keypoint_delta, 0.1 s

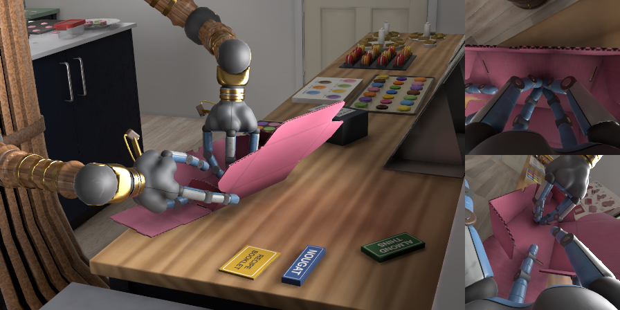R -113 553 1380, 60 30 74, 74 14 -66, 195, tips 0 -149 154, 32 5 189, -1 117 175, -32 3 189. L -36 588 1492, -8 98 -16, 0 16 99, 7, tips 0 13 179, 14 0 179, 0 -14 179, -14 0 179. Base. Camera 1411, -2 34 94, 100 5 0

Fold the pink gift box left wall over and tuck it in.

R498500507503505499502494495t500501501i500500500m502499501r500500500 L500507501498501509498498489t500511505i500500500m500500500r500500500 B500500500
